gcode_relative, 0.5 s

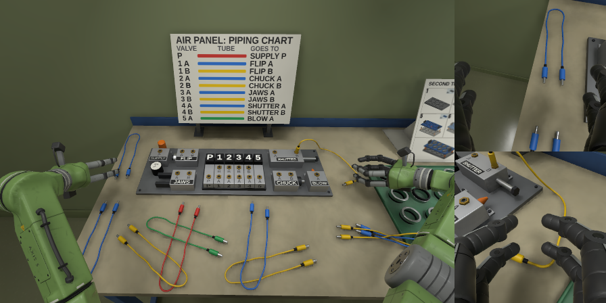R 590 -445 70, 65 58 -50, 67 -75 0, 25, tips 18 -21 147, 18 20 147, -18 21 147, -18 -21 147. L 540 419 121, 75 15 -64, 20 -98 0, 126, tips 18 74 147, 18 -74 147, -18 -74 147, -18 74 147. Base. Head 0 46. Camera 114 -1 639, 70 0 -72, 0 -100 0

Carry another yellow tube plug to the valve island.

T1 G91 G1 X0.4 Y-0.2 Z0.6 A0.0 B0.0 C0.0 S25.8
T2 G91 G1 X-0.2 Y-0.1 Z0.1
